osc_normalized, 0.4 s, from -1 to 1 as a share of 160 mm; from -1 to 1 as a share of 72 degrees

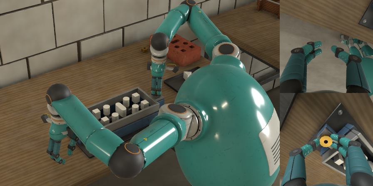R 317 -124 943, 0 0 -100, -36 93 0, 26, tips 0 -25 145, 12 19 147, -12 18 146. L 347 459 1029, -1 0 -100, -15 -99 0, 24, tips 0 21 146, 12 -20 146, -12 -20 147. Base. Camera -391 1312 2059, 39 -72 -58, -87 -49 2

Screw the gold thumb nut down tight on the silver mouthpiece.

[0.000, 0.000, -0.004, 0.001, -0.001, 0.354, 0.42, 0.000, -0.046, 0.004, 0.000, 0.060, 0.005, 0.000, 0.053, 0.003, 0.000, 0.000, 0.000, 0.000, 0.000, 0.000, 0.62, 0.000, 0.000, 0.000, 0.000, 0.000, 0.000, 0.000, 0.000, 0.000, 0.000, 0.000, 0.000]
